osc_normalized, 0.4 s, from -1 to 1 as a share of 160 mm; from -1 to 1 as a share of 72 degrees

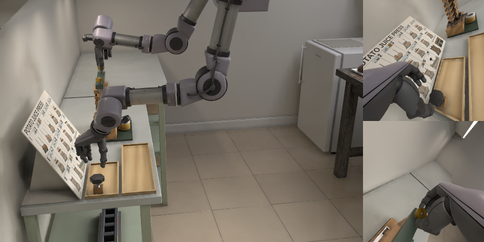R 548 -404 289, 0 1 -100, 26 -96 -1, 21, tips 14 27 124, 22 64 125, 5 62 124, -12 43 56, -28 40 51. L 482 212 127, 0 0 -100, -79 61 0, 54, tips 15 -12 124, 24 -81 125, 5 -81 125, -11 -40 66, -27 -38 59. Base. Camera 205 1438 757, -1 -93 -37, -100 2 -2

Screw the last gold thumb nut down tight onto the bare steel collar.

[-0.007, 0.006, 0.001, -0.001, 0.003, -0.542, 0.55, -0.020, -0.127, 0.034, 0.006, 0.060, 0.016, 0.000, 0.054, 0.015, 0.000, -0.007, -0.001, 0.000, 0.000, 0.000, 0.000, 0.000, 0.000, 0.000, 0.000, 0.000, -0.13, 0.000, 0.000, 0.000, 0.000, 0.000, 0.000, 0.000, 0.000, 0.000, 0.000, 0.000, 0.000, 0.000, 0.000, 0.000, 0.000, 0.000, 0.000]
